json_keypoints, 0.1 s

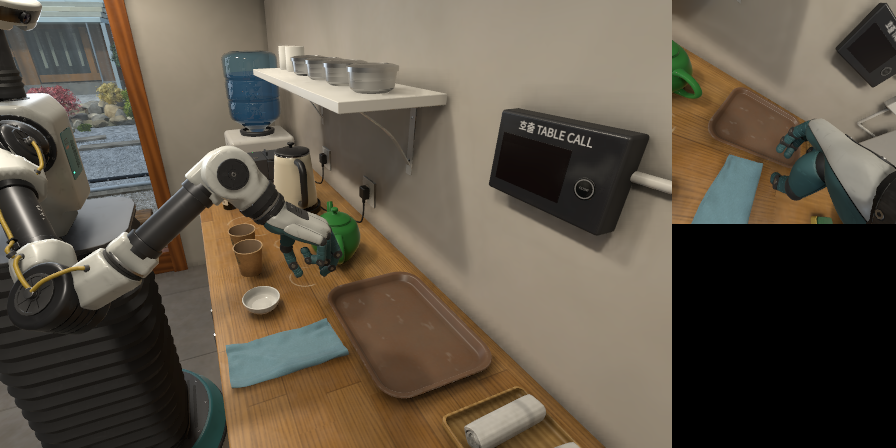R 505 -491 191, 4 -2 -100, 98 -19 4, 29, tips 15 25 124, 24 69 125, 7 69 125, -10 40 66, -21 39 59. Camera 357 -1011 555, 32 83 -46, 93 -36 -1
{"arm": {"points": [500.3, -489.6, 310.9, 480.9, -486.8, 190.0, 528.6, -496.1, 191.9], "thumb": [14.7, 25.3, 124.4], "index": [24.2, 69.2, 125.5], "middle": [6.6, 68.8, 125.1], "ring": [-10.0, 40.1, 66.4], "little": [-20.9, 39.0, 59.3]}}

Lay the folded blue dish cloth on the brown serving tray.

{"arm": {"points": [516.7, -485.6, 307.0, 492.3, -486.2, 187.0, 541.7, -484.6, 187.1], "thumb": [14.4, 24.5, 124.5], "index": [24.3, 69.5, 125.5], "middle": [6.5, 69.1, 125.2], "ring": [-10.0, 40.1, 67.0], "little": [-21.1, 39.0, 59.1]}}
